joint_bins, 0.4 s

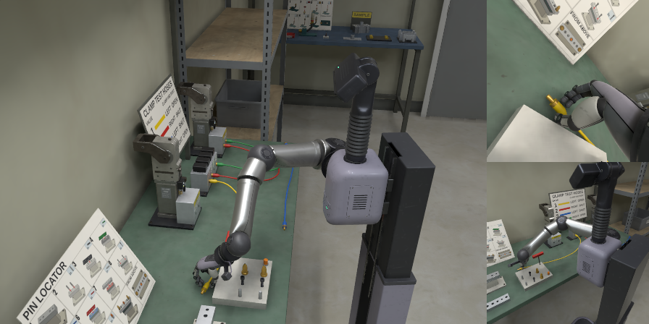R joints 103 -15 54 74 77 71 -61, 512 149 866, 2 -1 -100, 92 -40 2, 21, tips 13 23 104, 20 57 105, 5 57 105, -8 34 56. Torso joints 768. Base. Camera 467 1251 1893, -5 -88 -48, -100 6 1

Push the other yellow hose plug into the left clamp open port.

128 128 128 129 128 128 129 75 128 126 129 128 128 128 128 128 128 128 128 128 128 128 128 128
